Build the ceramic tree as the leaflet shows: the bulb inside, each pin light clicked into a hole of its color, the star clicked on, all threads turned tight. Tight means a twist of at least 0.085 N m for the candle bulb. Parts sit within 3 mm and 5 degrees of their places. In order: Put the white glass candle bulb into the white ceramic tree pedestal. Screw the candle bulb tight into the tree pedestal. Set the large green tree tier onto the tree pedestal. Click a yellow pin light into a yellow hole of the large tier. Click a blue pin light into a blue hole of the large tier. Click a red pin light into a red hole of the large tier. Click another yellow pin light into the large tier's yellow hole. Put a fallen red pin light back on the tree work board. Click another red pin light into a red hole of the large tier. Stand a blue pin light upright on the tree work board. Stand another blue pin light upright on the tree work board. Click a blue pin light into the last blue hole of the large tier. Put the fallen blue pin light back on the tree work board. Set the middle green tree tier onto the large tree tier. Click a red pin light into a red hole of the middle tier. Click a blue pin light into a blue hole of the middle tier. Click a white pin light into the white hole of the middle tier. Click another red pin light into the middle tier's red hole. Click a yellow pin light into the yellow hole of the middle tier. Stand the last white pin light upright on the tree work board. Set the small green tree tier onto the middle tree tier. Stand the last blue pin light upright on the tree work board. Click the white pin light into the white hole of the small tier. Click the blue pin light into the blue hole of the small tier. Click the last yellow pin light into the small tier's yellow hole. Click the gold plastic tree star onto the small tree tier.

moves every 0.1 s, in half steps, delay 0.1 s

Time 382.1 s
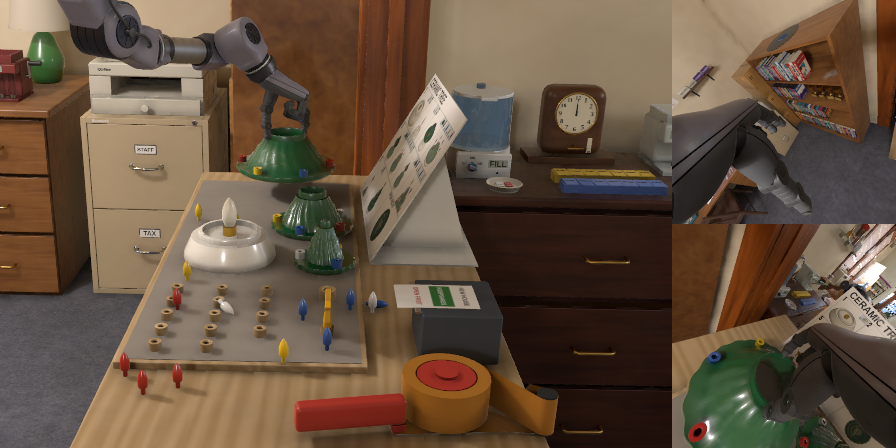C520 R476607686501600501591499542047t514505625i524588625m505545563r488543556l472540551e404548612 L309493745500600500450500413096t515512623i526395624m505394625r484394622l460398603e236422672

R508462456
R510468453
R509474448500498500500
R507478448
R505484447
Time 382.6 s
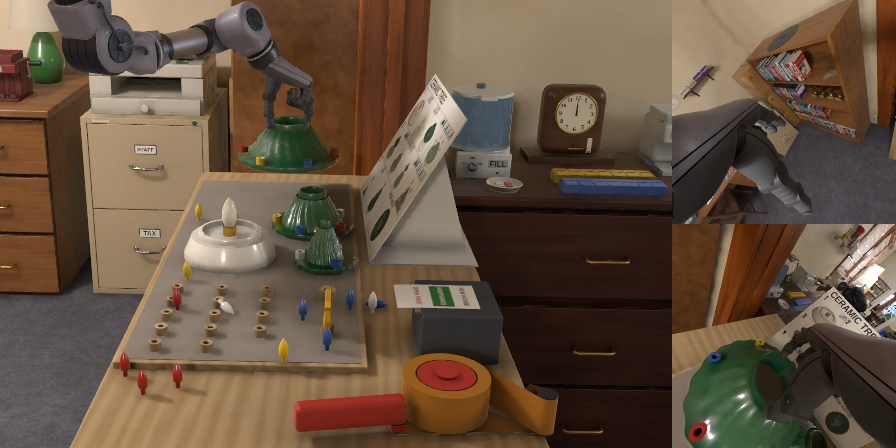C520 R478599674501600501590498543047t514505625i524588625m505545563r488543556l472540551e404553601 L309493745500600500450500413096t515512623i526395624m505394625r484394622l460398603e236422672

R504486444500498500500
R502488444
R500488445
R500490445
R500492443499498502500
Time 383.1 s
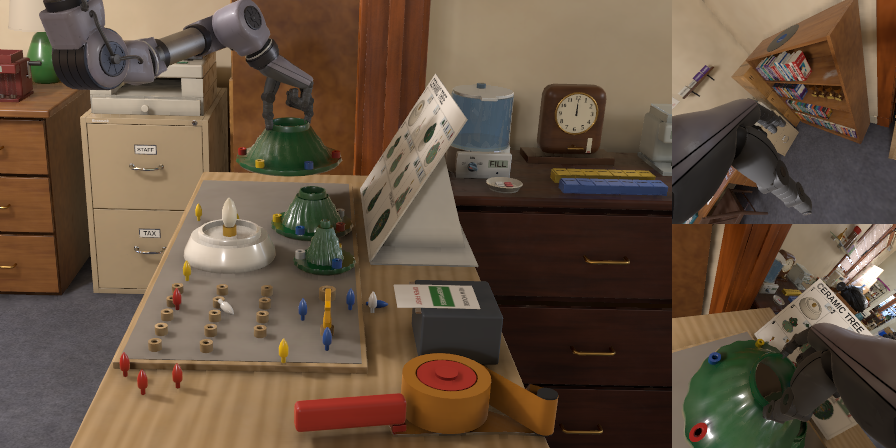C520 R478597660502600501590498544047t514505625i524588625m505545563r488543556l472540551e404557587 L309493745500600500450500413096t515512623i526395624m505394625r484394622l460398603e236422672

R498490442
R496488442500498500500
R491490444
R491490444500498500500
R491490444
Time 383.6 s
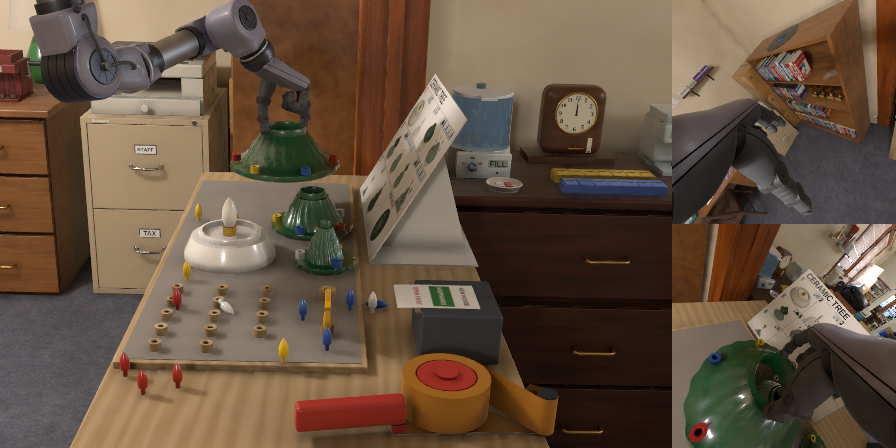C520 R477595643501600501589498546047t514505625i524588625m505545563r488543556l472540551e405558567 L309493745500600500450500413096t515512623i526395624m505394625r484394622l460398603e236422672

R491488444
R489488446500498500500
R487486445
R485488444
R484488448499498502500
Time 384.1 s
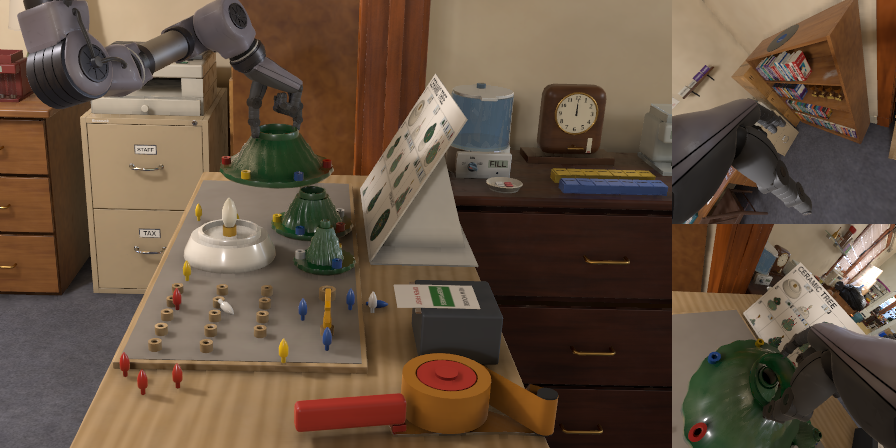C520 R473593629502600501588498547047t514505625i524588625m505545563r488543556l472540551e407554549 L309493745500600500450500413096t515512623i526395624m505394625r484394622l460398603e236422672

R482490447
R481490451
R481490449500498500500
R482490447
R480494447
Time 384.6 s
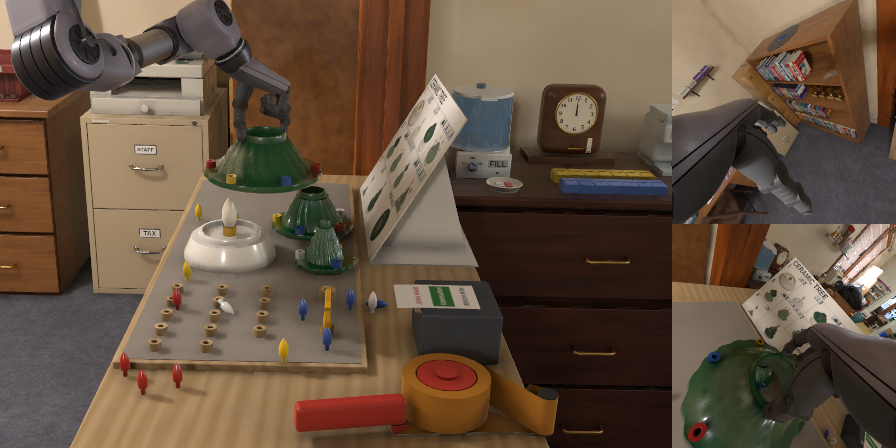C520 R469591617501600501587499548047t515505625i524588625m505545563r488543556l472540551e408547533 L309493745500600500450500413096t515512623i526395624m505394625r484394622l460398603e236422672

R477496448500498500500
R476500447
R474504451
R471512454499498502500
R474518458
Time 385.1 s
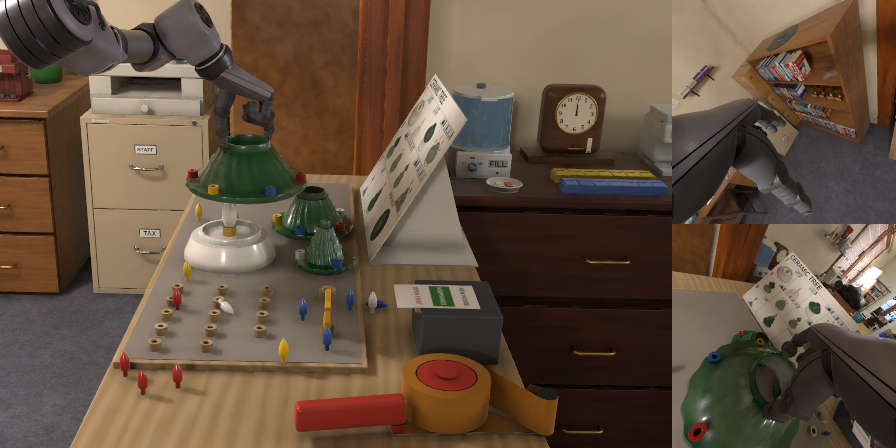C520 R462592602501600500587499550047t515505625i524588625m505545563r488543556l472540551e411532513 L309494745500600500450500413096t515512623i526395624m505394625r484394622l460398603e236422672

R479526463
R480534472
R485540482t508546489
R492542491
R501534498
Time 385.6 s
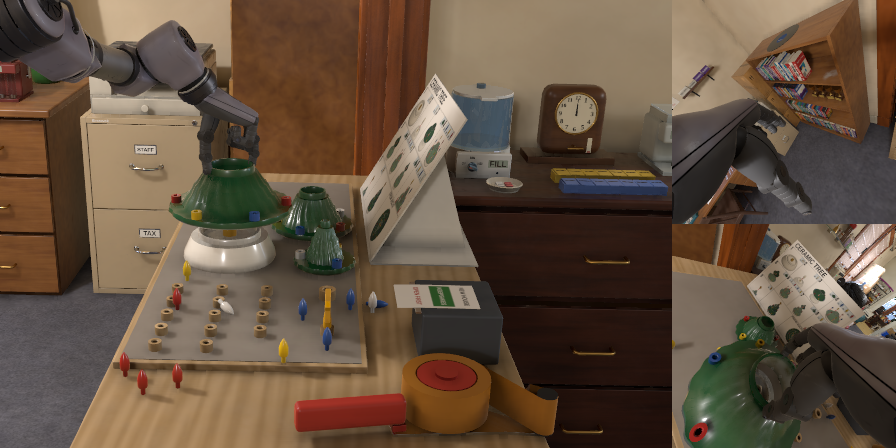C520 R457602595501600500587499550047t516505625i524588625m505545563r488543556l472540551e402533511 L309493745500600500450500413096t515512623i526395624m505394625r484394622l460398603e236422672

R500526500
R500514500
R500506500
hold
Rt505546490i496451486
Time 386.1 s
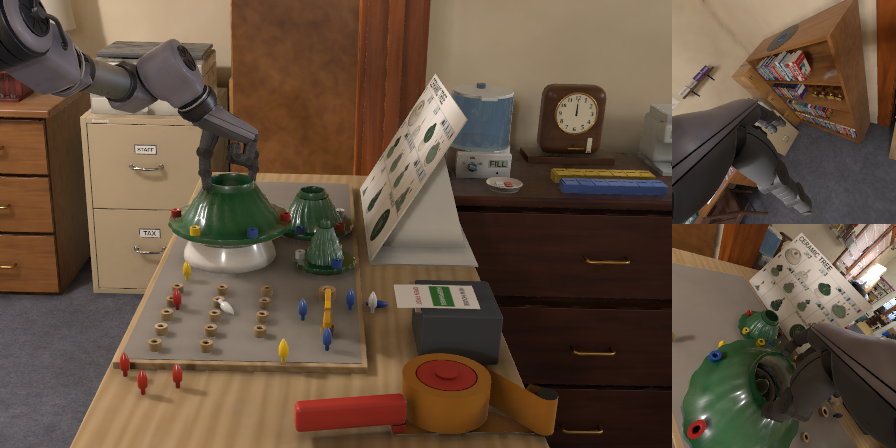C520 R457607595501600500587499550047t517505625i524588625m505545563r488543556l472540551e399536513 L309493745500600500450500413096t515512623i526395624m505394625r484394622l460398603e236422672

hold
hold
hold
hold
R500496500
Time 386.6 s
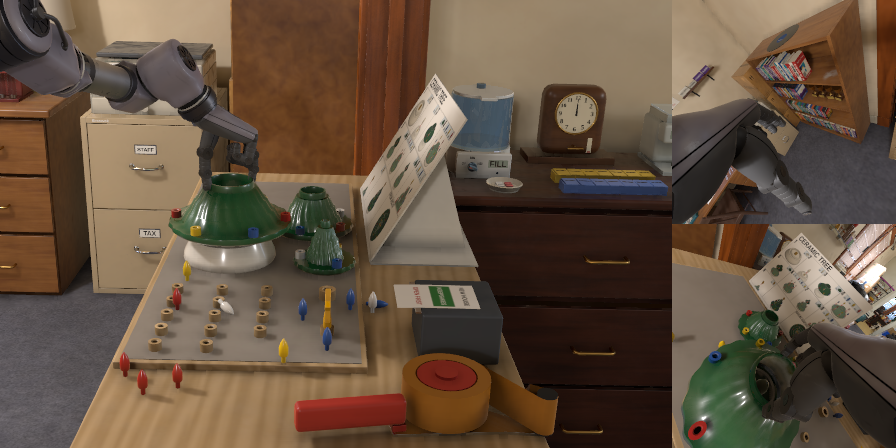C520 R457607595501600500587499550047t516505625i524588625m505545563r488543556l472540551e399536513 L309493745500600500450500413096t515512623i526395624m505394625r484394622l460398603e236422672

hold
hold
hold
hold
hold
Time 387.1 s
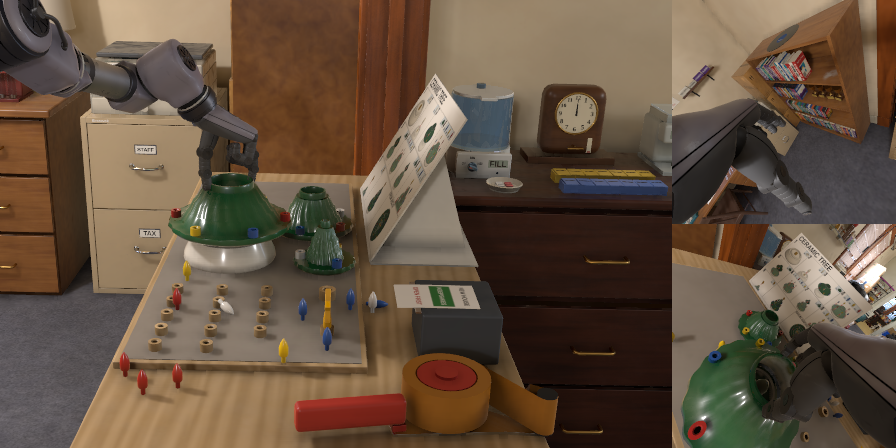C520 R457607595501600500587499550047t516505625i524588625m505545563r488543556l472540551e399536513 L309493745500600500450500413096t515512623i526395624m505394625r484394622l460398603e236422672

R500504500500498500500
R497510501500496500500
R497514501
R500512500t505546490
R500510500
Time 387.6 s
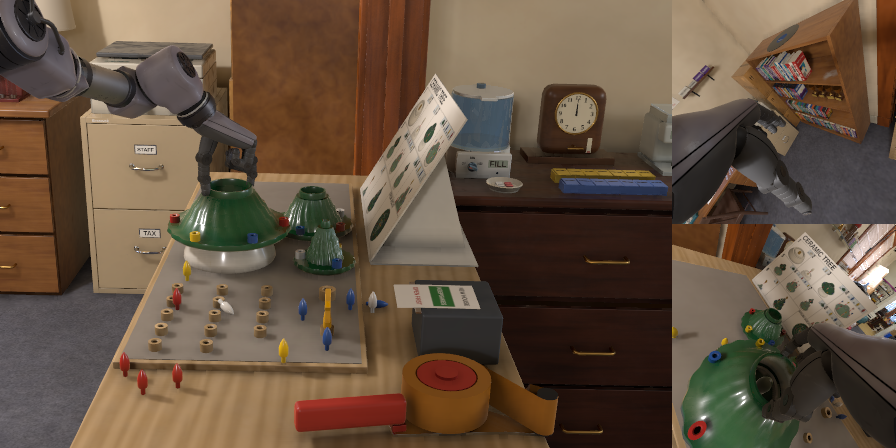C520 R457610595501600500586499551047t516505625i524588625m505545563r488543556l472540551e397537515 L309493745500600500450500413096t515512623i526395624m505394625r484394622l460398603e236422672

R500508500
hold
hold
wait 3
R501498503
R501496504503502499500
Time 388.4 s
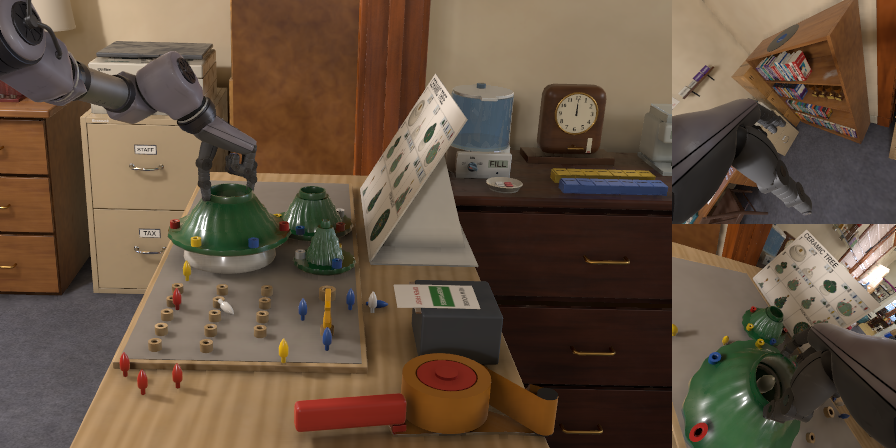C520 R456611595501600500586499551047t514505624i524588625m505545563r488543556l472540551e396538515 L309493745500600500450500413096t515512623i526395624m505394625r484394622l460398603e236422672

hold
R499498502500502500500
hold
hold
hold
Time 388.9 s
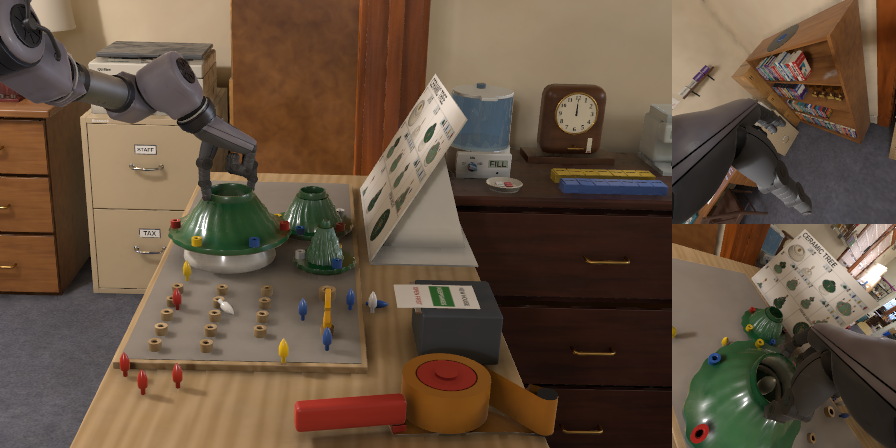C520 R456611596501600500586499550046t513505624i524588625m505545563r488543556l472540551e395539516 L309494745500600500450500413096t515512623i526395624m505394625r484394622l460398603e236422672

hold
hold
R498496499500502500500
R498496499500504500500
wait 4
Rt509546490
hold
